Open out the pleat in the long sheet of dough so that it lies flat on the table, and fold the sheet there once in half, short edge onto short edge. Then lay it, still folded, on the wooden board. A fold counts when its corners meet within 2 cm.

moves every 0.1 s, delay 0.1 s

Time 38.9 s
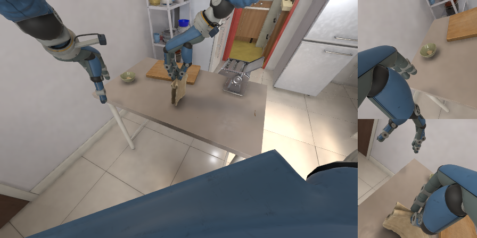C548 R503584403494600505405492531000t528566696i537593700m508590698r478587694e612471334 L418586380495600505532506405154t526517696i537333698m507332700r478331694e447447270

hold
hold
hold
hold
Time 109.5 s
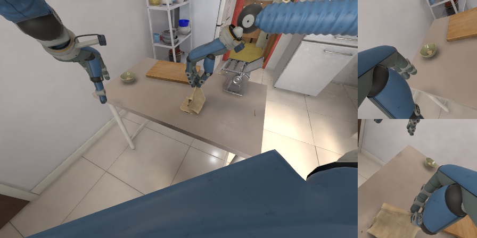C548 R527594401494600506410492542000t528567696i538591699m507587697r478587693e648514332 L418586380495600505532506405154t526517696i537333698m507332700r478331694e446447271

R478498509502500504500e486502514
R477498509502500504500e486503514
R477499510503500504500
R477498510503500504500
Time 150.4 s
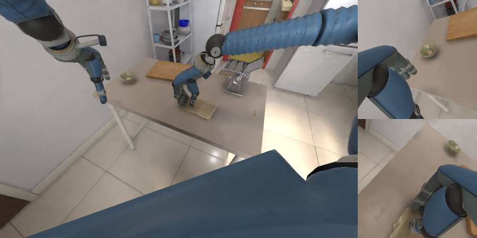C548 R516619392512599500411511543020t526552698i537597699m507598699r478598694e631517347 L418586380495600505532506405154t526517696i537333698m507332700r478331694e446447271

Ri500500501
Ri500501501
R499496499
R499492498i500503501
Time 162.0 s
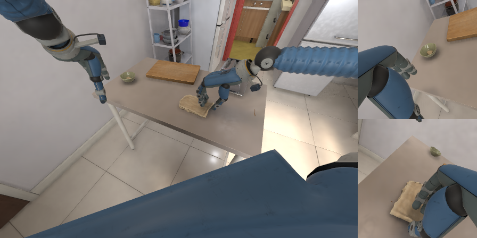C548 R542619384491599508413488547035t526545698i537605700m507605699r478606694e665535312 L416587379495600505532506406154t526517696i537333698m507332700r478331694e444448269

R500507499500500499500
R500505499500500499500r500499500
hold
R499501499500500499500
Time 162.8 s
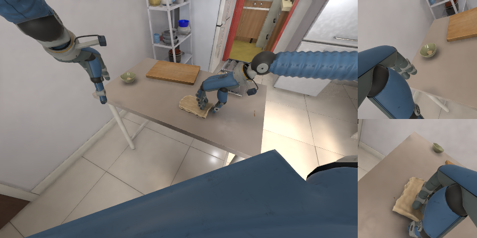C548 R542623384492599508413490548035t526544698i537605700m507605699r478606694e664536314 L416588379495600505532506406154t526517696i537333698m507332700r478331694e444449270

R497500500499500498500t501508498i500496499m500499499
R496500500t500502500i500499500m500501500
R496499500499500498500t501506498i500497499m500499500r500498500
R497499500499500497500t500499501i500499500m500499501
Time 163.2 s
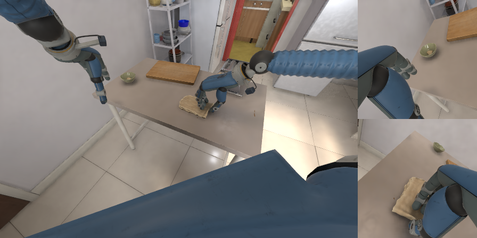C548 R542624384494600507413491548028t527549697i537602699m507604698r478601694e663536316 L416588379495600505532506406154t526517696i537333698m507332700r478331694e444449270

R497498500498500496500t500502501i500498501m500497501r500498500
R496498501497500494500m500497501
R495498502496500493500t500503501i500497501m500497501r500498500
R495499502495500491500t500503500i500497500m500496500
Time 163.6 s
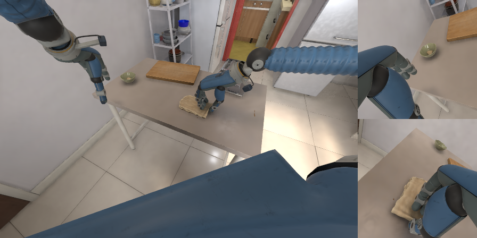C548 R541623385498600505412496548024t527550698i537599700m507600699r478599694e661534319 L416588379495600505532506406154t526517696i537333698m507332700r478331694e444449270

R495498502495500490500t500507498i500496499m500498499r500496500
R495498501494500489500t501516495i500491497m500496498r500495500
R495498502494500489500t502523493i500487496m500494498
R495498501495500489500
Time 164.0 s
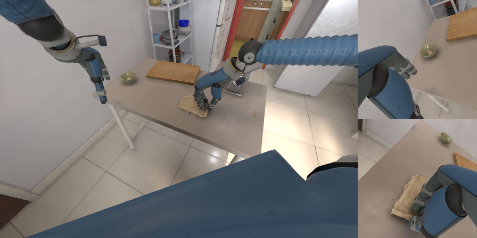C548 R542621386508600499413507548008t527561695i537594698m507596698r478594694e657527326 L418586380495600505532506405154t526517696i537333698m507332700r478331694e446447271

R495498501496500490500
R496498500497500492500t501511496i499493498m500498500r500499500
R497498500497500494500r500498500
Rt501509497
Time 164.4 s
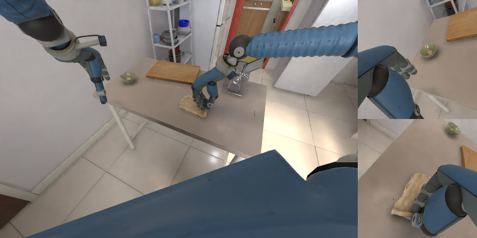C548 R541620387518598493414519547000t528567694i537590698m507592697r478593694e649522334 L418586380495600505532506405154t526517696i537333698m507332700r478331694e446447271

Rt501507498i500494499r500498500
Rt500505499i500495499
Rt500504499i500496499
Rt500502500i500497499m500501501r500498500
Rt500499501i500499500
R500499498501500500500t500498501m500501501r500499500
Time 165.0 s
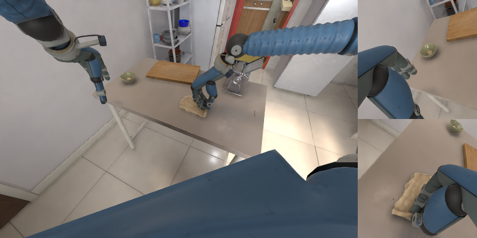C548 R541620387520598492414521547000t527566696i537590698m507592698r478589694e647521336 L418586380495600505532506405154t526517696i537333698m507332700r478331694e446447271

R502498497502500502500t499494501i500502500m500503501r500504500
R504498496503500504500t499487502i500508501m500507501r500510500
R506498495504500507500t499486502i500510501m500508501r500511500
R507499495505500509500t500488501i500510501m500508501r500509500
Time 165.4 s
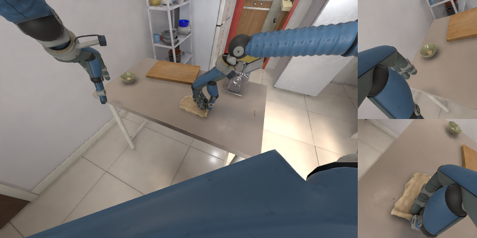C548 R542620386518598494414518547012t526557697i537593699m507596699r478596694e649522334 L418586380495600505532506405154t526517696i537333698m507332700r478331694e446447271

R506500495505500510500t500494500i500509501m499506501
R505501496505500510500t500498500i501508501m499505501
R504502497505500510500 L499499499
R503502497506500510500i501505502
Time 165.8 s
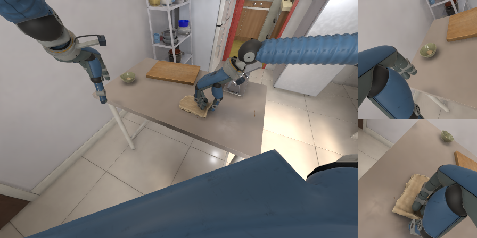C548 R541622385507600500412506548027t526548698i537601699m507602699r478602694e654528326 L416588379495600505532506406154t526517696i537333698m507332700r478331694e444449270

R502503497506500510500m500502501
R501502497505500509500i500504502m500501501
R501502498503500507500
R500501499502500505500
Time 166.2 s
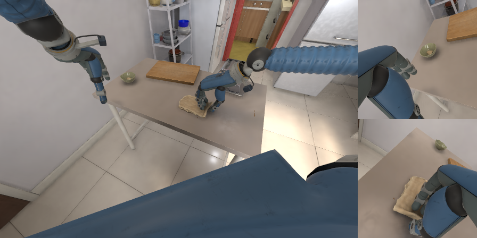C548 R541623385496600506412494548027t526548698i537601700m507602700r478602694e661533318 L416588379495600505532506406154t526517696i537333698m507332700r478331694e444449270

R499501499
Rm500500501
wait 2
R500498499m501500500
R500495499499500499500t500499500i500504500m501501500
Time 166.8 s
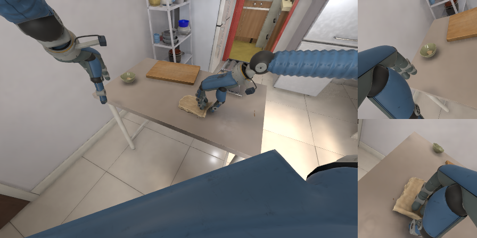C548 R541623385493599508413490547027t526548698i537601700m507601700r478602694e663535315 L416588379495600505532506406154t526517696i537333698m507332700r478331694e444449270

R500491499499500498500
R498486500t500498500i500505500m500502500r500502500
R495482501499500498500i500502500
R491481503499500497500i500499500r500502500
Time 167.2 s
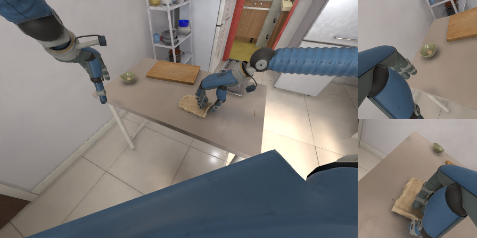C548 R544619386494600507413491548032t526547698i537606700m508603700r478603694e664533316 L418586380495600505532506405154t526517696i537333698m507332700r478331694e445447271

R487484505t500499500
R484488508t500498500m499501500r500502500
R482494508
R483500508t500498500i500501500m500502500r500502500
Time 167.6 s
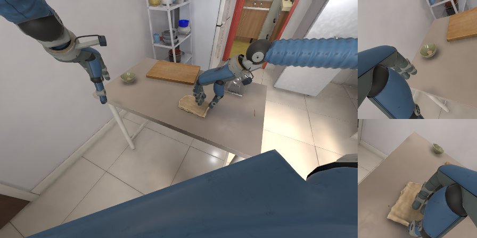C548 R540615388496600506412494548033t526546698i537605700m507604700r478605694e661529320 L418586380495600505532506405154t526517696i537333698m507332700r478331694e446447271

R486506505501500501500
R492509504501500502500t501497500i500503500m500503500r500503500
R497510501e497507504
R501510499501500501500t500497500i500503500m500503500r500503500e499508502
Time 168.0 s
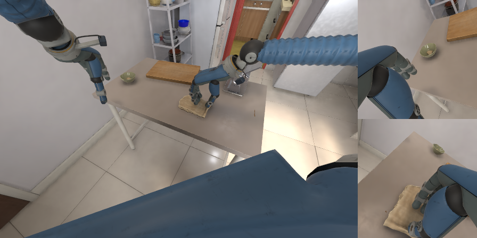C548 R536617390496600505412494548038t526543698i537607700m507607700r478608694e657527325 L418586380495600505532506405154t526517696i537333698m507332700r478331694e446447271

R502509498500500500500t500496500i500504500m500503500r500503500
R502507497
R502505497t500495500i500504500m500504500r500504500
R503505497t500496500
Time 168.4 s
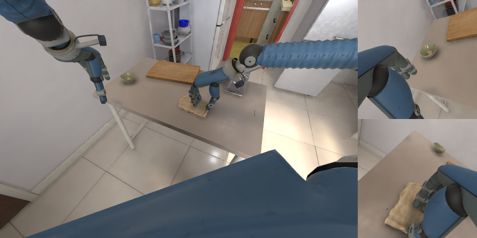C548 R536620390496600505412494548045t526539698i537611700m507610700r478611694e658529325 L418586380495600505532506405154t526517696i537333698m507332700r478331694e446447271

R503504497501500500500t500495500
R502504498m500502499
Rt501496500i500501499m500502499
hold
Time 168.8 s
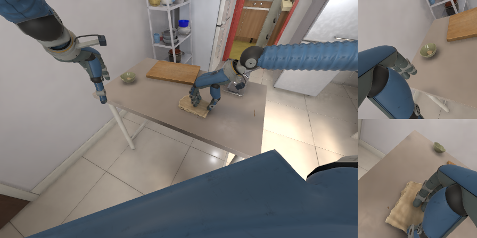C548 R537621389495600506412493548051t526536698i537613700m507613699r478614694e658530324 L418586380495600505532506405154t526517696i537333698m507332700r478331694e446447271

R501502498500500500500
Rt500499500r500498500
Rt500506499i500497500m500500501r500496500
Rt501513498i499494499m500498500
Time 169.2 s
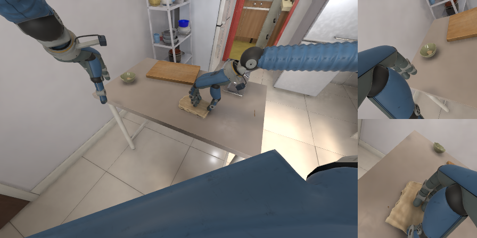C548 R537621389495600506412492548052t527536697i537614699m507613699r478613694e659530324 L418586380495600505532506405154t526517696i537333698m507332700r478331694e446447271

Rt502521496i499489498m500495499
R500502499500501500500t502523495i499486497m500493498r500498500
Rt501519496i500487498m500493499r500497500
R501501498500500501500t501512497i500489498m500494499r500496500
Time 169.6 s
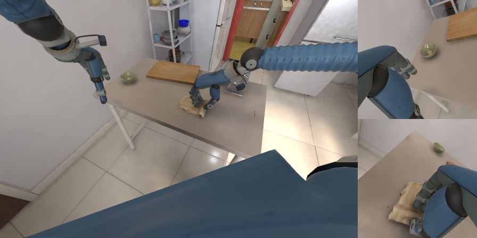C548 R537621389495600507413492548024t528556693i536605698m507608697r478609694e659530324 L418586380495600505532506405154t526517696i537333698m507332700r478331694e446447271

Rt501508499i500490499m500495500r500495500
Ri500491498m500495500r500495500
R501501497501500500500t500506499i500491498m500495500r500495500
Ri500491498m500495500r500495500
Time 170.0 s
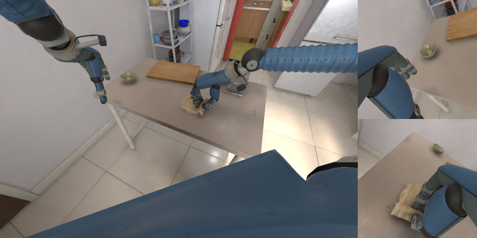C548 R537621389493600507413491548011t528564693i537599698m507602697r478603694e659531323 L418586380495600505532506405154t526517696i537333698m507332700r478331694e446447271

R500501497501500500500t500507498i500490498m500495499r500496500
R501501497500500501500r500497500
Rt501509497i500490497m500495499r500497500
R501502498500500501500t501510497
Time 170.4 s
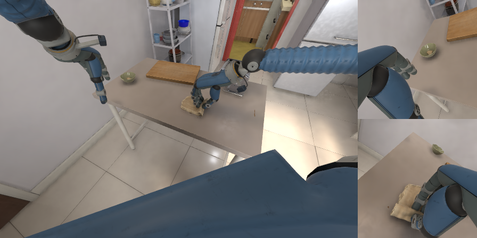C548 R537621389492599508413489548008t528564693i537597698m507598697r478598694e660531322 L418586380495600505532506405154t526517696i537333698m507332700r478331694e446447271

Ri499490497
Rm501496499r500499500
R500502498500500500500t501510497i500489498r500499500
Rm500496499
Rt501511496i500489497m500495499r500498500
